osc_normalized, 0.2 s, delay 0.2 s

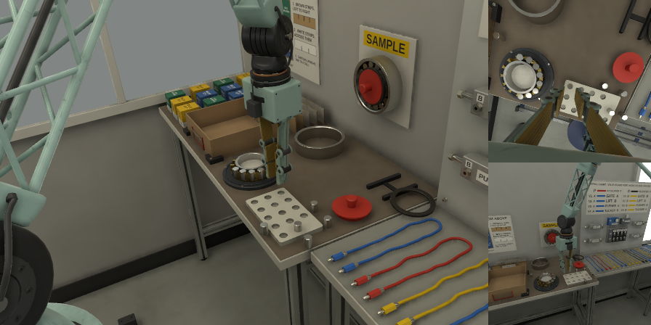R 593 416 80, 0 1 -100, 18 -98 -1, 30. Camera 197 -421 646, 30 81 -50, 91 -40 -11

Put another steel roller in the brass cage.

[0.099, -0.211, -0.010, 0.006, -0.006, 0.003, 0.63]
